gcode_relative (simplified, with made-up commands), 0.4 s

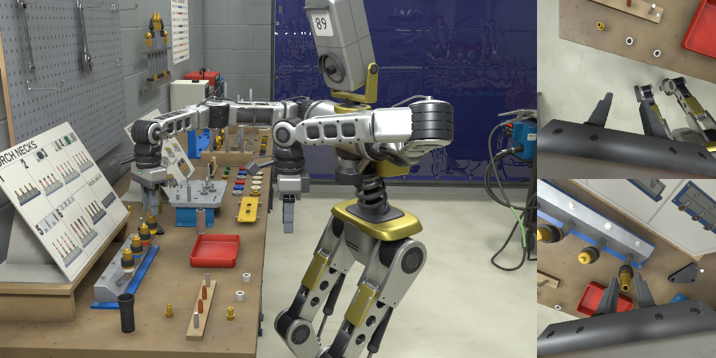R 589 -129 135, 0 0 -100, 21 -98 0, 27. L 375 223 182, 0 0 -100, -46 -89 0, 47. Base. Camera 940 1171 618, -46 -84 -29, -88 47 1

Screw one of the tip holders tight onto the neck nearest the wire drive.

T1 G91 G1 X0.0 Y0.0 Z0.0 A0.0 B0.1 C46.5 S27.4
